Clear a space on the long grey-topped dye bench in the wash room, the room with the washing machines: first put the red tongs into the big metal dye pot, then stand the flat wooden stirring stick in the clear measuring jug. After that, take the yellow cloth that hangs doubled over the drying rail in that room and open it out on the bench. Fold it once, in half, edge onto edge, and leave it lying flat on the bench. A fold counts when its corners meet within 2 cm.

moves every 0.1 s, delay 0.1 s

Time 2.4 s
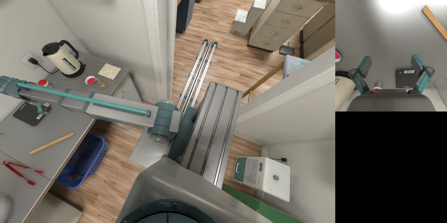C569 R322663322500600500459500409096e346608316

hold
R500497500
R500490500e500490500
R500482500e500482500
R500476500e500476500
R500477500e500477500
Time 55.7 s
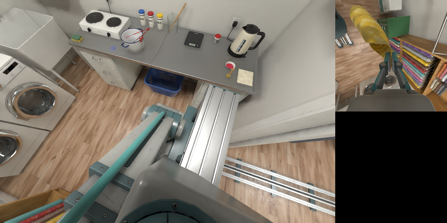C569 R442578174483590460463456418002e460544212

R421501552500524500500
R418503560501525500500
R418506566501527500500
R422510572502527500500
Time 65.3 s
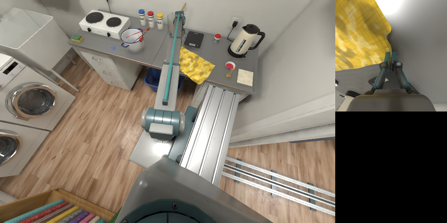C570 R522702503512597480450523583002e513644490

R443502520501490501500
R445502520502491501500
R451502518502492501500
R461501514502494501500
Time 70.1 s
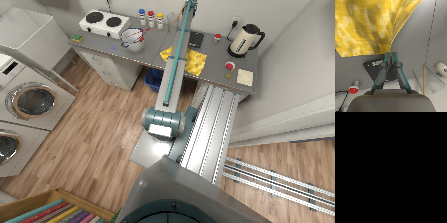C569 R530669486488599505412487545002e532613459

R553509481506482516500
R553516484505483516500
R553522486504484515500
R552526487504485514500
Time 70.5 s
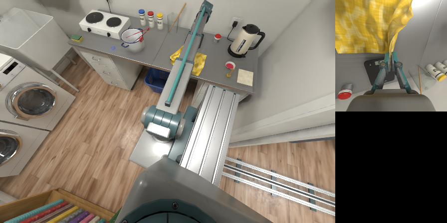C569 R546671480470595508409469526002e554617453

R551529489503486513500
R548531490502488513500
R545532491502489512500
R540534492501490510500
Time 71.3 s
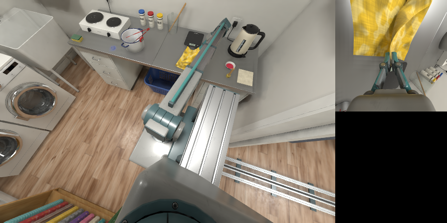C569 R573689474446584502416446502002e591640452

hold
hold
hold
hold
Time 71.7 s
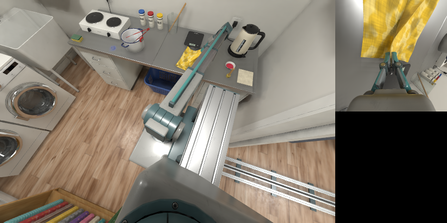C569 R582691479443582500418443499002e602642458

hold
hold
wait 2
R506502499500499501500
R511504497
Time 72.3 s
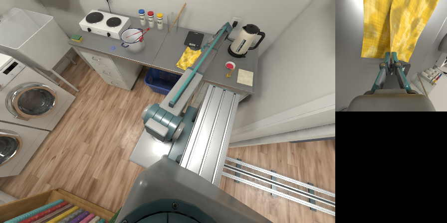C570 R577694474443582500418443500002e596644453

R517506495500498501500
R519507494500498501500
R519508494500497500500
R517507495
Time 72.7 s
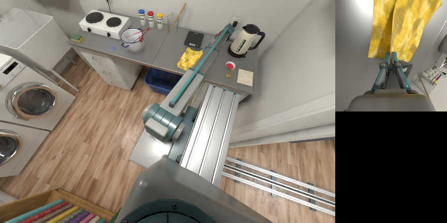C570 R582696472442582499418442498002e600646452

R512505497
R507503498
hold
hold
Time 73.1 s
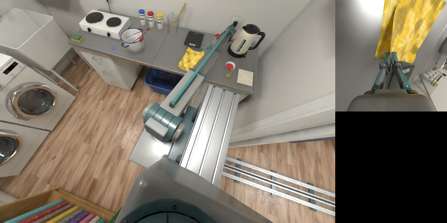C570 R585697471443582498418443497002e604648452

hold
R505501498
R510502496
R513502494
R514502493
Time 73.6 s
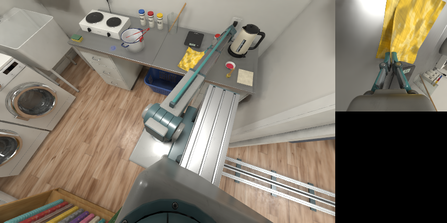C570 R587697471443582498418443497002e605648451

R510502495
hold
hold
hold
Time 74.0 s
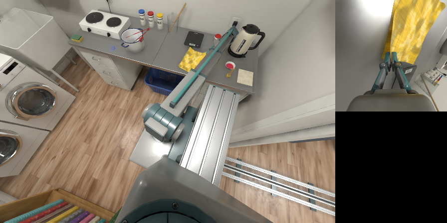C569 R590698469443582498418443497002e609649450

hold
R496502501
R493503503
R489505504
R488506505
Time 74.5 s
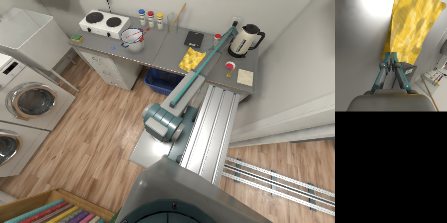C569 R589699470443582498418443497002e607649450

R488506504
R489506504
R492504503
hold
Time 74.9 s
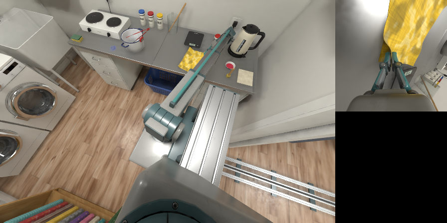C570 R585701471443582498418443497002e605651451

hold
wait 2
R500500500500499500526
hold
hold
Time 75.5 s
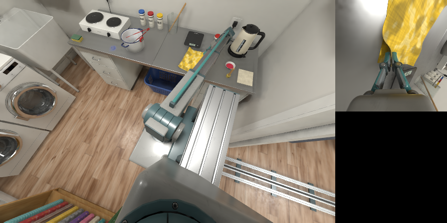C570 R585701471443582498418443497002e604651452

hold
hold
hold
R503495500
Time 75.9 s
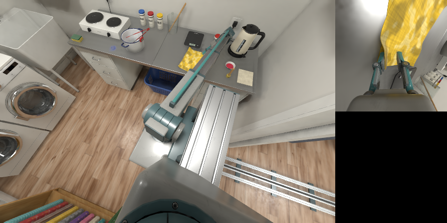C570 R585701471443582497418443496028e604651452

R507486500
R512474501500501500505
R516465501
R512461502500503497507
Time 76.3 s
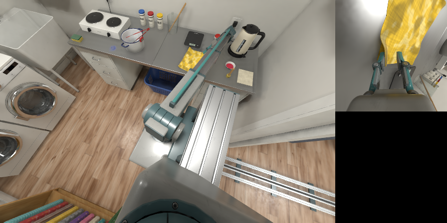C570 R586698471443582498418443496028e605648452

R503462504499506492500
R491467506498509486500
R481475508497512482500
R475480509496513480500
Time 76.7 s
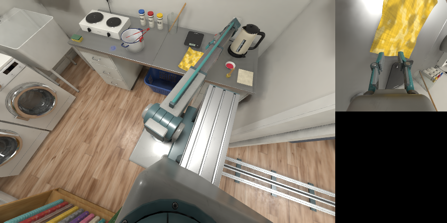C569 R593684477448585499415448500035e609633457

R471484509496514479500
R471485509496514478500
R470486509497514478500
R471486508497514478500
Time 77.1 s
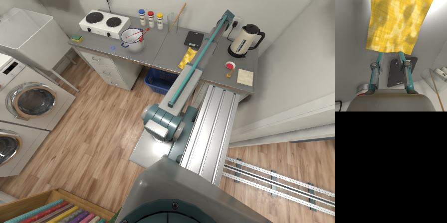C570 R580680475468595502407468516035e586626452

R472486508497514479500
R474487507497513481500
R479490506498510485500
R485493505499507489500
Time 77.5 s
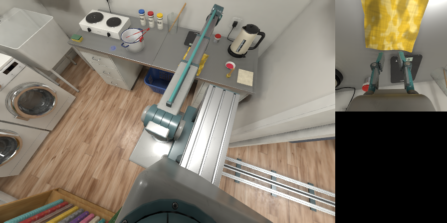C569 R572676477490599501405490531035e567620454

hold
hold
hold
hold
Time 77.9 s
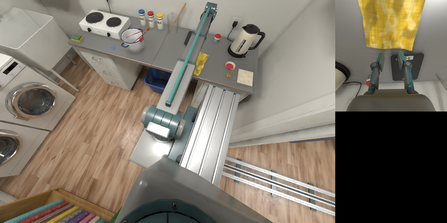C570 R568674479500600501407500537035e559618455

hold
R495508503500501500465
R489518507
R481529512499502500500
R477537516499502500500
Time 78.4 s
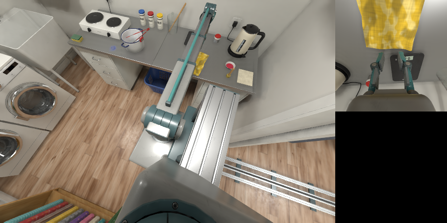C569 R567676479500600501407500537035e558620456

R474541518499502500500
R474541517500502500500
R478537514500502500500
R482533511
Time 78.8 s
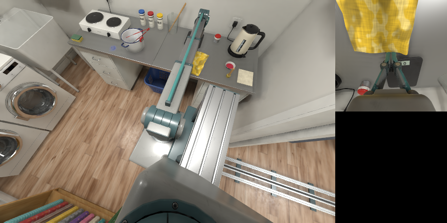C570 R559689485500600500408500540000e550633462

R487528508
R490526505
R492522504
R492518503
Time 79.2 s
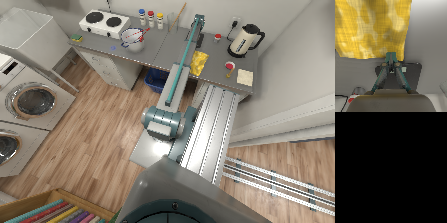C570 R555697487500600499408500540000e547639464

R491514504
R490509504
R489505505
R489503505
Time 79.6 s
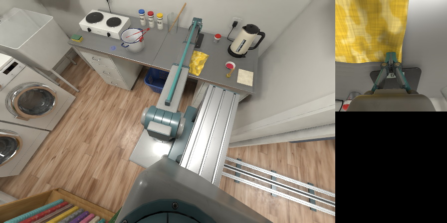C570 R552703488500600500408500540000e545643465

R490503505
R491503504
R493502503
hold
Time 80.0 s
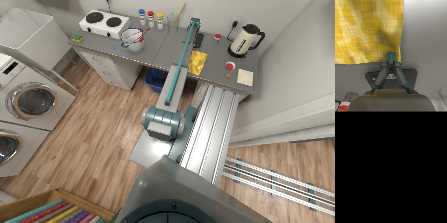C569 R554701495500600500408500539000e548641471

hold
hold
hold
R500494501
R499488501
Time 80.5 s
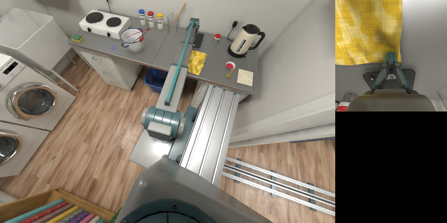C569 R548704490500600500408500540000e541644467

R497483502
R494481502500501500500
R492482503
R491484503
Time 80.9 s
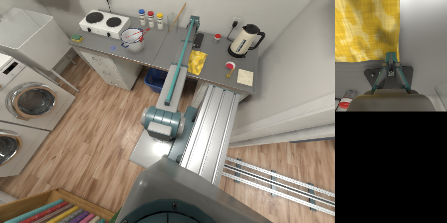C570 R547699491500600500409500541000e540639467

R493489503
hold
hold
hold
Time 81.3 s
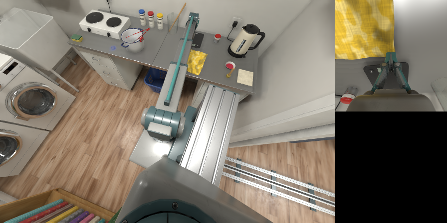C570 R545695492500600500409500541000e539637468

R500500500
hold
R500500500500500500534
hold
hold
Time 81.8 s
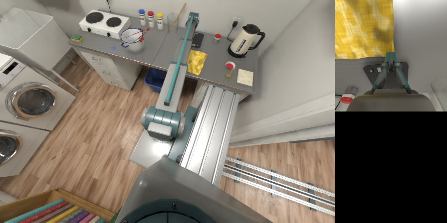C570 R545695492500600500409500541000e539637468

hold
hold
hold
R500500500500499499500
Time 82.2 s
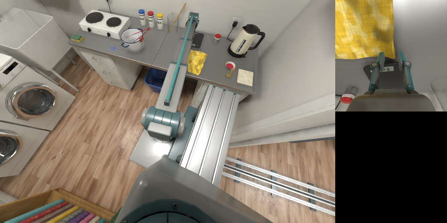C570 R545695492500600500409500541034e539637468

R500501499500497498500
R500503499499495496500
R500504499499493495500
R501506499498493495500
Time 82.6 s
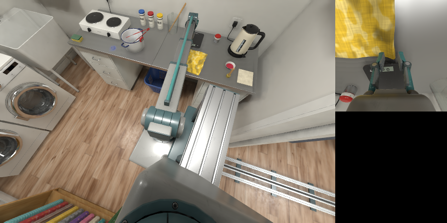C570 R545696492503600499407503537034e537637468

R501509499499494496500
R501513499
R500515500
R499516500
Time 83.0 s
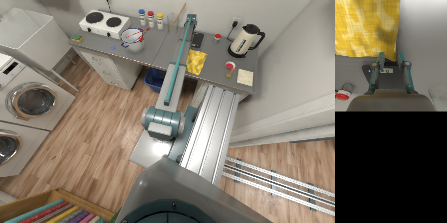C570 R545698491506600498406507533034e536639468

R499516500
R500514500500500500495
R499510501
R498505501500500500490
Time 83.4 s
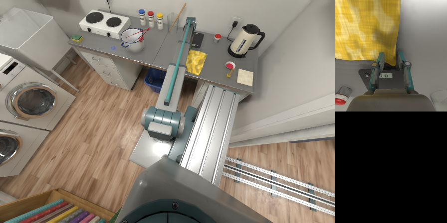C570 R545703491507600498406507532034e535643468

R497502501
R496501501500500500490
R496500501
R496500502500500500491
